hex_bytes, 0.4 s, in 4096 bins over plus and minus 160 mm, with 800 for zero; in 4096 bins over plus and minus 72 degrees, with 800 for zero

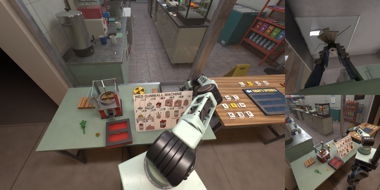R 405 787 770, -16 86 48, -94 0 -33, 25. Base. Camera 824, 0 75 66, 100 0 0

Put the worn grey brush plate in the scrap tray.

7FD7FE8097FD806801AEB800800800
